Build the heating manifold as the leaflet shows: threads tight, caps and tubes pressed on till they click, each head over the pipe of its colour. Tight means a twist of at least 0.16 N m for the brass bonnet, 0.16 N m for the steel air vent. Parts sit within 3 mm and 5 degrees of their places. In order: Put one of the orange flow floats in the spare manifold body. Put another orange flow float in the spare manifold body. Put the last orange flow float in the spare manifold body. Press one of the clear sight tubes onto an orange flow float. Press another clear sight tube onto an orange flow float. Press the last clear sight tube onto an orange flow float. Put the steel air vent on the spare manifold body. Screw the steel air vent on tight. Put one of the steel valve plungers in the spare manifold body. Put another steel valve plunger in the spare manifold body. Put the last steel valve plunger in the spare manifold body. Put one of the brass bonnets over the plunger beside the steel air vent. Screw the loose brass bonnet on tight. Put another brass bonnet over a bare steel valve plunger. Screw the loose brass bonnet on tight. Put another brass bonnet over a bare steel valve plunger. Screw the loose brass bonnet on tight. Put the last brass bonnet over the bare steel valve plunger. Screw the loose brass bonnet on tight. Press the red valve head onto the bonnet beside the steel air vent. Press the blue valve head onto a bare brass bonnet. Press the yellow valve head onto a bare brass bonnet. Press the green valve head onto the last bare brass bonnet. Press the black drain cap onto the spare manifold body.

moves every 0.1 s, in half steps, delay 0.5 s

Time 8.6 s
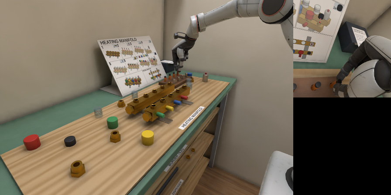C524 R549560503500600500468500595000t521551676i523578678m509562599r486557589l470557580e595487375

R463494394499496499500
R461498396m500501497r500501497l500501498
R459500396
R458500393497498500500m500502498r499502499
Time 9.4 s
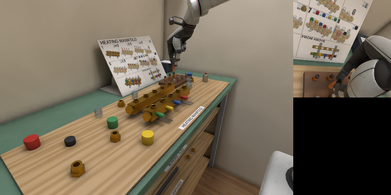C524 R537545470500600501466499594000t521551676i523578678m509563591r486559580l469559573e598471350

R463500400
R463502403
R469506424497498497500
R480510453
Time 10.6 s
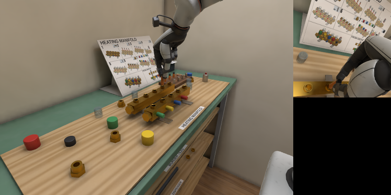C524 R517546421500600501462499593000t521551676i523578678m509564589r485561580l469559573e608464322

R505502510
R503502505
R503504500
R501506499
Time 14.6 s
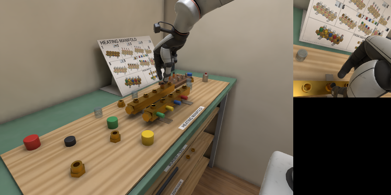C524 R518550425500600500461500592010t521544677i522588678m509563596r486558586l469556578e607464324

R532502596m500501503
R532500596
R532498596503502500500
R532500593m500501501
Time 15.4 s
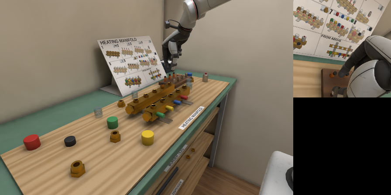C524 R531549465500600499461501592011t521543677i522590678m509561605r486557594l470555585e598469345

R515520540
R508518518
R502508504
hold
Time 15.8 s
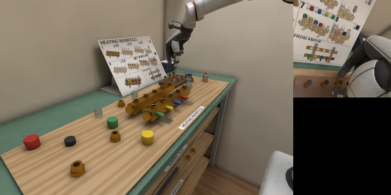C524 R538550485501600499462501592011t521543677i522590678m509562605r486557594l470555585e595477360

hold
hold
R501518499
R504536498
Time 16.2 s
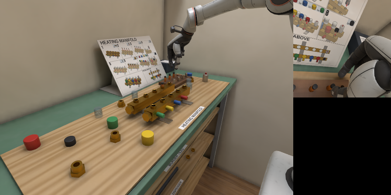C524 R541554493500600499462501593011t521543677i522590678m509562605r486557594l470555585e594482368

R504544498
R503536500
R501524499
R500510497
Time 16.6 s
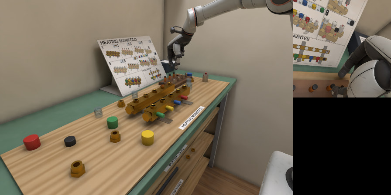C524 R541555493500600500463500593011t521543677i522590678m509562605r486557594l470555585e594482368

R500500497
hold
hold
Rt500505500i500494500
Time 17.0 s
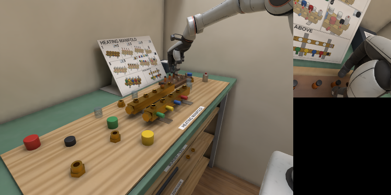C524 R541564493500600500463500593011t521543677i522590678m509562605r486557594l470555585e594482369

hold
Ri500494500
Rt500504500i501494500
Rt500504500i501494500
Rt500504500i501494500
Rt500501500i500498500
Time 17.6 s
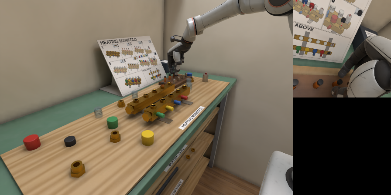C524 R541564493500600500463500593010t521544677i522589678m509562605r486557594l470555585e594482369

Rt501506498i501493497m500500498r500500498l500500499
R501500499t501511496i502488495m500499495r500500496l501500496
Rt502515495i503485494
R501488499i502486495m500500495r500500496l501501496
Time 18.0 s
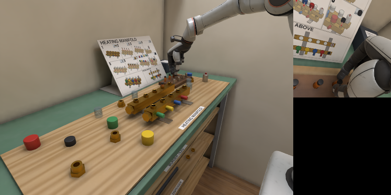C524 R541564493500600500463500593001t521550677i523581679m509562606r486557594l470555585e594482369

R500468497m500500495r500500496l501501496
R500438494r499500496
R498412490m500500496r499501496l500501497
R491406474m500500496r500501496l500501497
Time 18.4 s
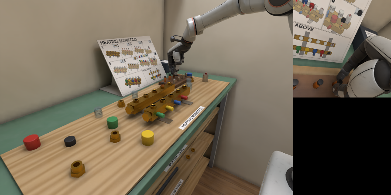C524 R541564493500600500463500593000t521550676i523579678m509562603r486557592l470555583e594483369

R479414449
R470440425m500500496r500501496l500501497
R466472408499498499500
R465494401m500501497r499501497l500501498
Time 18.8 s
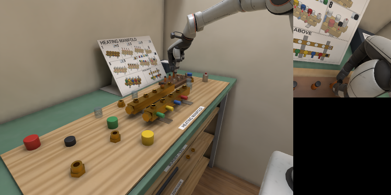C524 R541558493499600500463500593000t521551676i523579678m509562597r486557587l471557578e595482368

R462498402
R460500400m500502498r499502498l500501499
R459500399499498499500
R460500397
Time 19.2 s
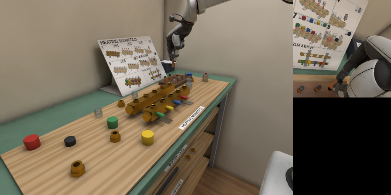C524 R537541483499600501463499593000t521551676i523579678m509562593r486558583l470558575e596476359

R462502402
R463504400
R463504400497498500500
R462502399
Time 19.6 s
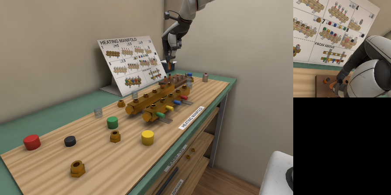C524 R529540462499600501462499593000t522551676i523579678m509563590r486559580l469559573e598469344

R462500399
R462506404
R465516413
R475524435
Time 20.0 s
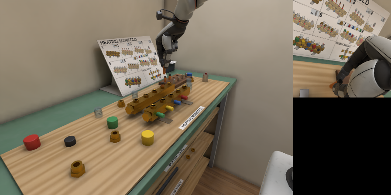C524 R520541441500600501462499592000t521551676i523579678m509564590r485560579l469560572e602465331

R485526463497498500500
R495522488
hold
hold
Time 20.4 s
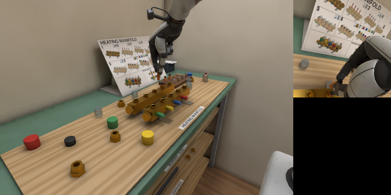C524 R512541419500600502461498592000t522551676i523579678m509564590r485560579l469560572e607464323

hold
hold
hold
R503500500
